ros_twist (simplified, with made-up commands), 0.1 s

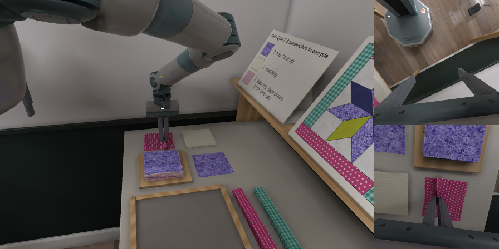R 626 -213 14, -1 0 -100, -28 96 0, 7. L 443 277 193, 0 0 -100, 0 100 0, 128. Base. Camera -222 -438 598, 85 13 -51, 15 -99 1

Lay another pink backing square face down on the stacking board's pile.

right_twist: {linear: {x: 0.000, y: 0.000, z: 0.000}, angular: {x: 0.00, y: 0.00, z: 0.00}}
right_gripper: {position: 0.002}
left_twist: {linear: {x: 0.000, y: 0.000, z: 0.000}, angular: {x: 0.00, y: 0.00, z: 0.00}}
left_gripper: {position: 0.128}
cmd_vel: {linear: {x: 0.000, y: 0.000}, angular: {z: 0.00}}
